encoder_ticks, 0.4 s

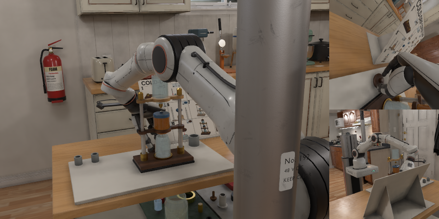R joints -11 56 55 -67 82 46, 805 1 50, -23 -21 -95, 67 -75 0, 15, tips 21 41 177, 22 93 178, 9 62 105, -14 57 94, -30 55 84. Torso joints 479. Camera -254 313 466, 92 -31 -25, -33 -94 -4
1920,2684,2673,1285,2979,2573,15,21,41,177,22,93,178,9,62,105,-14,57,94,-30,55,84,479

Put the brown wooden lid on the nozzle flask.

1920,2685,2675,1285,2976,2576,8,21,46,177,22,86,178,9,61,105,-14,57,94,-30,56,84,479
